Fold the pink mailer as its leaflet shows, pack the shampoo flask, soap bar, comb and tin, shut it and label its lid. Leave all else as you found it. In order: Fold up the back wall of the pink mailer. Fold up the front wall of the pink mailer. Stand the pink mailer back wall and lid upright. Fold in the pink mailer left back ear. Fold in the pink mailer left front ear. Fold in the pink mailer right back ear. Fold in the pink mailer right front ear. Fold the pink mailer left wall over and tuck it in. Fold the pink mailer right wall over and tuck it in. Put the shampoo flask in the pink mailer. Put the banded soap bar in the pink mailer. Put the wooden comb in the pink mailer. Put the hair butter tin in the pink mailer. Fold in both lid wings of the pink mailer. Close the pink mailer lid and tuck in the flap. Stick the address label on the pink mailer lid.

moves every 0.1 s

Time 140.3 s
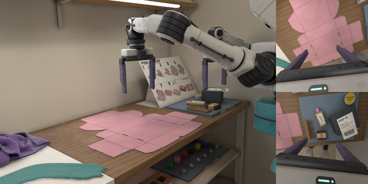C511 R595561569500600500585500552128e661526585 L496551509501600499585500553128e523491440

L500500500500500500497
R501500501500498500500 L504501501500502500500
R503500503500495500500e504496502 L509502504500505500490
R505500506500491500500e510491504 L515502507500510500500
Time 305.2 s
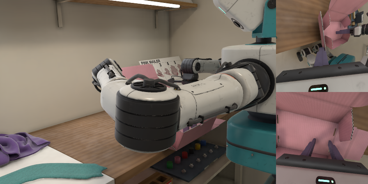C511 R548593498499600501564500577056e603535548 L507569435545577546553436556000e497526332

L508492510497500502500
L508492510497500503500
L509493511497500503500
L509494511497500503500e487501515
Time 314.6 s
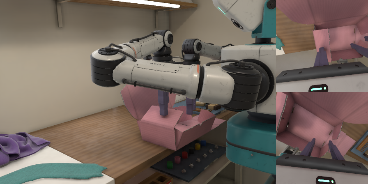C511 R550573501499600501535500594060e606522549 L518566467501600499569500572000e477515405

R503492505500483499500
R503495505500483499507
R503497505500484500500e507493502
R504497506500484500503e510487502
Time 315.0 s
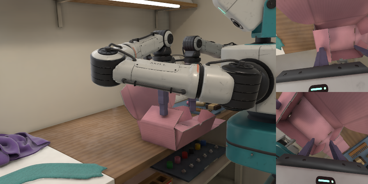C511 R551571503500600500513500599067e608520549 L518566467501600499569500572000e477515405

R504497506500483500500
R503497505500483500503
R503497505500483500500
R504497505500483500500
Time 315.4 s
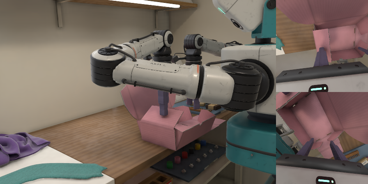C511 R553570506499600500483500599073e611519550 L518566467501600499569500572000e477515405

R504497505500484500500
R503498505500484500505
R503500505500483500500
R502502505500483500500
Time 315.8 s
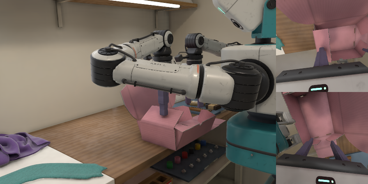C511 R554569508499600500458500591078e613520551 L518566467501600499569500572000e477515405

R502503504501483500500e503500501
R502505504501484500505
R501505504500484500500
R502505503500484500500
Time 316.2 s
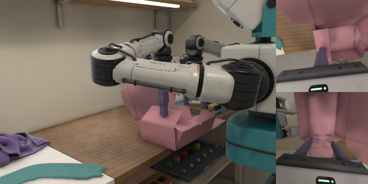C511 R555571510499600500437500577083e615521551 L518566467501600499569500572000e476515405

R501504502500487500500
R501503502500491500500
R501502501500495500500
R500501500500498500504
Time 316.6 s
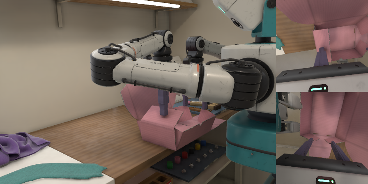C511 R555572510499600500427500569083e616522552 L518566467501600499569500572000e476515405

hold
hold
hold
R500500500500500500504
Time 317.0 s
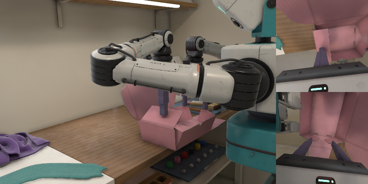C511 R555572510499600500427500569087e615522552 L518566467501600499569500572000e476515405

R500500500500500500497
hold
hold
R500501501500501500496
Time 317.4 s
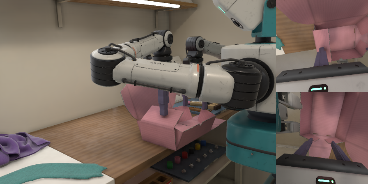C511 R555572510499600500427500569084e615522552 L518566467501600499569500572000e476515405

R500503501501501500484
hold
hold
R499501500500500499493
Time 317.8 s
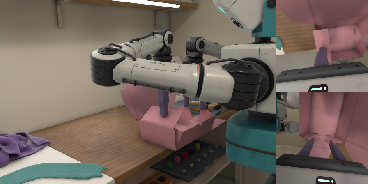C511 R555573511499600501428499570068e615522552 L518566467501600499569500572000e476515405

hold
R500501500500500500494
R500502500
R500502500499500500494
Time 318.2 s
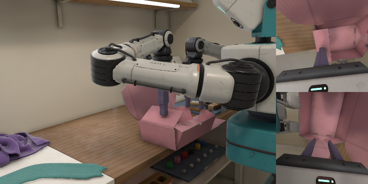C511 R555573510500600501428499570049e615523552 L518566467501600499569500572000e476515405

hold
R500502500500500500494
hold
R500502500500500500494
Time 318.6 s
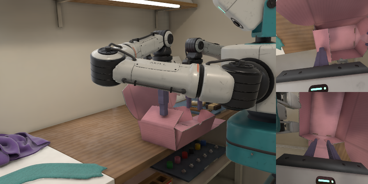C511 R555574510500600500428500570036e615523552 L518566467501600499569500572000e476515405

R500503500
R500503500500500500495
hold
R500502500500500500495
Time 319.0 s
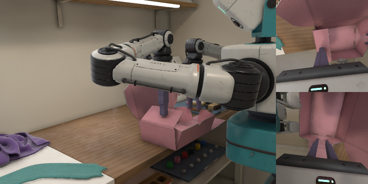C511 R555574510500600500428500570031e615523552 L518566467501600499569500572000e476515405

R500503500
R500503500500500500494
hold
R500502500500500500495
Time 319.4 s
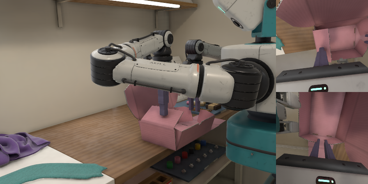C511 R555575510500600500428500570015e615524552 L518566467501600499569500572000e476515405

R500502500
R500502500500500500495
R500502500
R500502500
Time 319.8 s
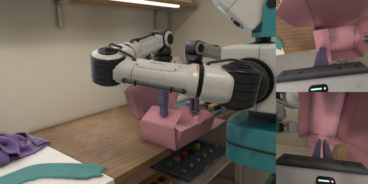C511 R555576510500600500428500570010e615524552 L518566467501600499569500572000e476515405

R500502500
R500503500
R500503500
R500502500
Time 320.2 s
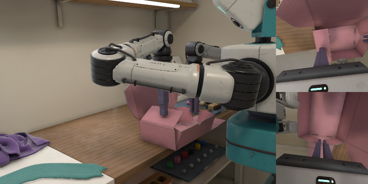C511 R555577510500600500428500569010e615525552 L518566467501600499569500572000e476515405

hold
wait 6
R501497500
R501493500
R501491500
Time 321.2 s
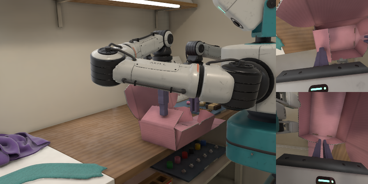C511 R555576510500600500428500570010e616524552 L518566467501600499569500572000e476515405

R501490500500500500520
R500491500
R499492500500500500540
R499494500500500500540e501492500
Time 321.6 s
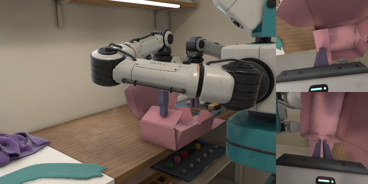C511 R555572510500600501428499570010e615522552 L518566467501600499569500572000e476515405

R500496500500500500540
R500498500500500500540
R500500500500500500540
R500500500500500500540
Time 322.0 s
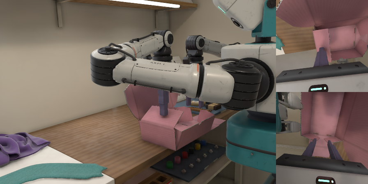C511 R555571510500600501428499570060e615521552 L518566467501600499569500572000e476515405

R500500500500500500533
hold
hold
R500501500
hold
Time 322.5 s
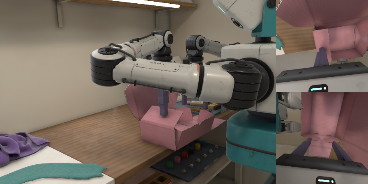C511 R555571510500600501428499570093e615521552 L518566467501600499569500572000e476515405

R501501500
R501501500
R500501500
hold
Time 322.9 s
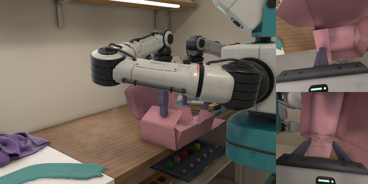C511 R555571510500600501428499570093e616521552 L518566467501600499569500572000e476515405

R500501500
hold
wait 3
R500501500
R500502500e501498500
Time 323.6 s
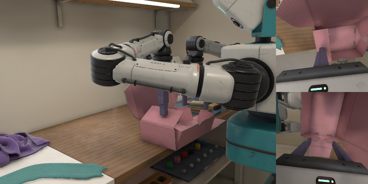C511 R555572510500600501428499570093e616521552 L518566467501600499569500572000e476515405

R500503500
R499503500
hold
R500502500
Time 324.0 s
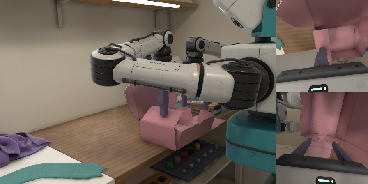C511 R555573510500600501428499570093e616521552 L518566467501600499569500572000e476515405

hold
R500500500 L500500500
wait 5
R500501500
R500502500
R499503500
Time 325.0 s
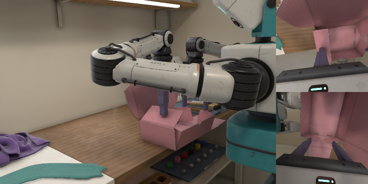C511 R555573510500600500428499569093e616521552 L518566467501600499569500572000e476515405

R499504500500500500497
R500504500
hold
R501504500500500500494
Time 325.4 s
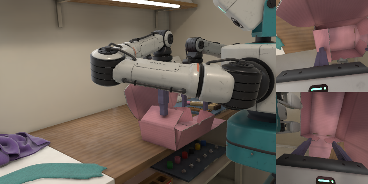C511 R555573510500600500428500569091e616521552 L518566467501600499569500572000e476515405

hold
R500504500
R500504500500500500496
hold
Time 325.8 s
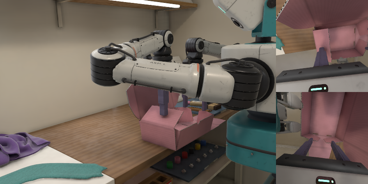C511 R555573511500600500428500570083e616521552 L518566467501600499569500572000e476515405

R500504500500500500496
hold
hold
R500504500500500500497
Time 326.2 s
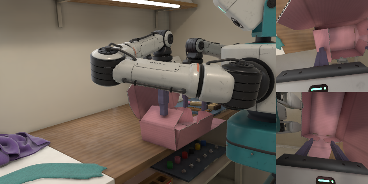C511 R555574511499600500428499570078e616521552 L518566467501600499569500572000e476515405

hold
hold
R501504499499500500496
hold
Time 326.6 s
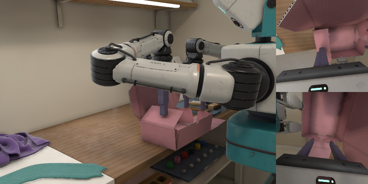C511 R555574511499600500428499570071e616522552 L518566467501600499569500572000e476515405

hold
R500504500500500499497
hold
R500504500500500500497
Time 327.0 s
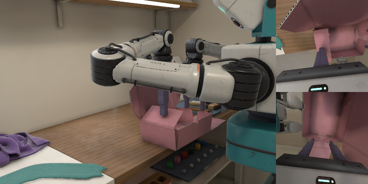C511 R555574511499600500428499569067e616522552 L518566467501600499569500572000e476515405

hold
R501504499500500500496
R501505499
R501504500500500499497
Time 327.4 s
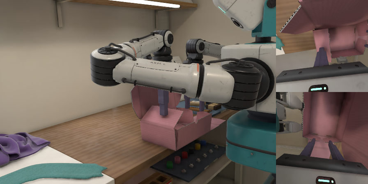C511 R555574511499600501428499569059e616522552 L518566467501600499569500572000e476515405

R501505500
R500505500500500500497
hold
R501505499
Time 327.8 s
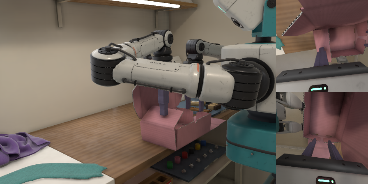C511 R555575511499600501428499569053e616522552 L518566467501600499569500572000e476515405

hold
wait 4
L499502501500500500514
L498504501500500500534
L498506500
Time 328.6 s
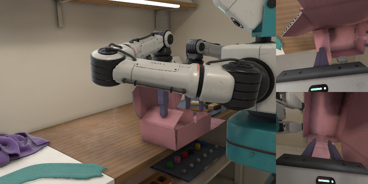C511 R555575510499600501428499569053e616522552 L518566467501600499569500572000e476515405

L497508500500500500540
L496508499500500500540
L496507498500500500539
L497506499
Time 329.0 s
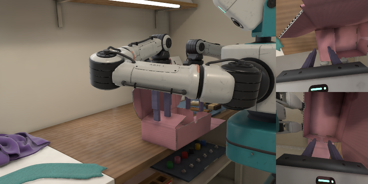C511 R555575510499600501428499569053e616522552 L516570466502600499569499572058e476517404

L498504499
hold
L499502500
hold
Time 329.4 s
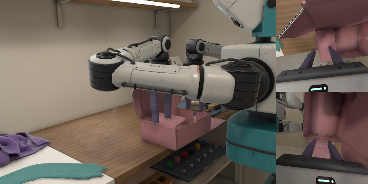C511 R555575510499600501428499570053e616522552 L516571466502600500569499572059e476518403

hold
hold
L499502501
L499504502500500501503
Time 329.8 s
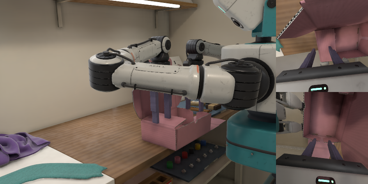C511 R555575510499600501428499570053e616522552 L516571466502600499569499572059e476518403

L499506502
L499507503500499500497
L499507503
L500507502500500500492
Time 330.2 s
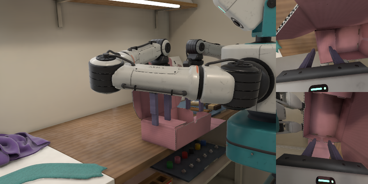C511 R555575510499600501428499570053e616522552 L516573467502600500569499572062e476519404

L500508501
L500509501499500501489
L500509500
R501505500 L500508500500500500496
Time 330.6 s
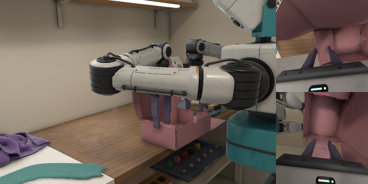C511 R555575510499600501428499570053e616522552 L516577467501600499569500572047e476520405

L500508500
L500509499500500500496
L499509499
L499508499499500500495
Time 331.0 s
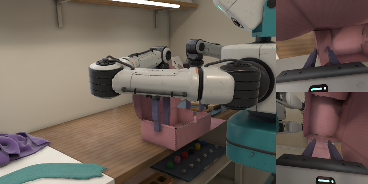C511 R555575510499600501428499570053e616522552 L515580467501600499569500572039e475522404

L499508499
L499509500500500500492
L499509499
L499509499500500499490
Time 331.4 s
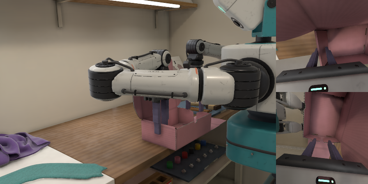C511 R555575510499600501428499569053e616522552 L515582466500600499569500572031e475523403

L499509498500500499490
R500505500 L499509499
L498507498
L498505498
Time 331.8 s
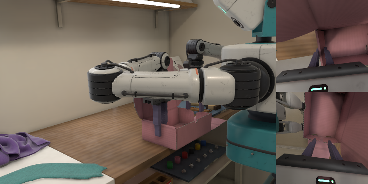C511 R555575510499600501428499569053e616522552 L514584466501600500569499572021e475525402

hold
hold
L499502500
hold
hold
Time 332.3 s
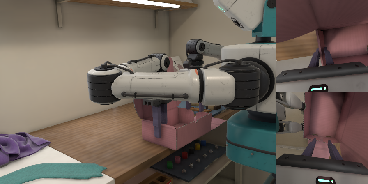C511 R555575510499600501428499569052e616522552 L514586465501600499569500572021e475525401

L499501499500500500494
L498501499500500500490
L498501499
L498502499500500500488
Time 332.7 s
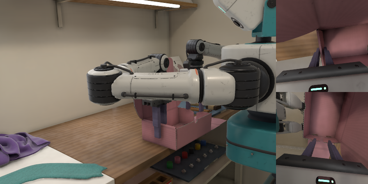C511 R555575510499600501428499570053e616522552 L514586465501600499569499572010e475526400

L498502498
L498501499500500500496
L498501498
L498502499
L498502499
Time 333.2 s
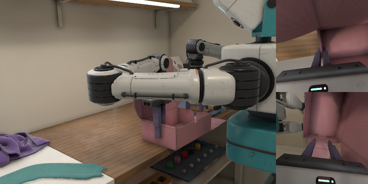C511 R555575510499600501428499569053e616522552 L513586465501600499569500572008e474526400

hold
hold
L498502499
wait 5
L499503500
L499504500
L499505500
L499506500
L499508500
L499509500
L499511500
L499512500500499500500
L499514500
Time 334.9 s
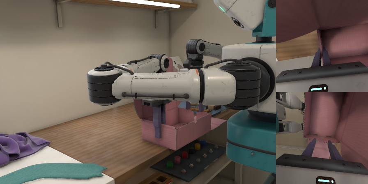C511 R555575510498600501428498569053e616522552 L513586465501600499569500572008e474526400

L499515500
L499516500
L499517500
L499518500
L499519500
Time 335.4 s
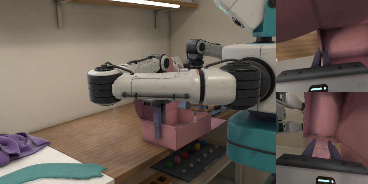C511 R555575510498600501428498569053e616522552 L513586465501600499569500572008e474526400

hold
L499519500500500499506
hold
hold
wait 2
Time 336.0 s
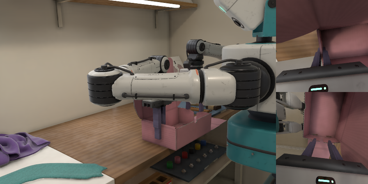C511 R555575510498600501428498570053e616522552 L513587465500600499570501572009e474527400

L500513500500499499500
hold
hold
L499510499498500501504
L499508498497500502500
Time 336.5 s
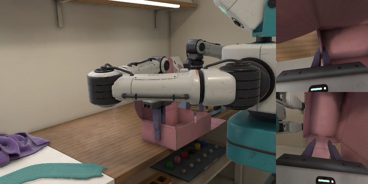C511 R555575510499600501428499570053e616522552 L513588465500600499569500572009e474527400

L498506498495499503500
L498505497494499505500
L497504497493500506500
L497504496492500506500
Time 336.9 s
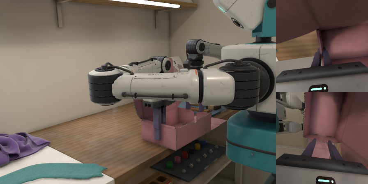C511 R555575510499600501428499569053e616522552 L513588465498600497569503572010e475526403

L497505497493499506504
hold
L497507497494499504504
L497509497
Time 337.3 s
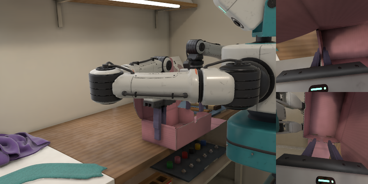C511 R555575510499600501428499569053e616522552 L513588464497600495569506572011e475526404

L497511497e503499513
L498513497
L498515497
L498516497
L498517497
L498518497
hold
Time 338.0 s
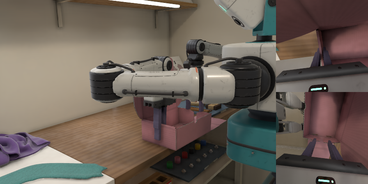C511 R555575510499600501428498569053e616522552 L513588464496600495569506572012e475525404

L498518497495500504504
hold
hold
hold
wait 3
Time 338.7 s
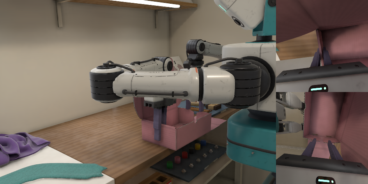C511 R555575510499600501428498569053e616522552 L513589464495600495569507572012e475525404

L498513497495499502507
L499511498496499501500
L499508498497500501500
L499506498497500501500
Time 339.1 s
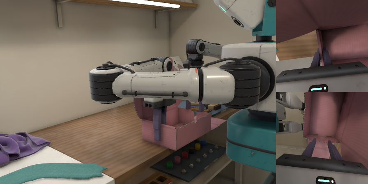C511 R555575510499600501428499569053e616522552 L513589464496600495569506572012e475526404

L499504498498500500500
hold
L499503499498499500500
hold
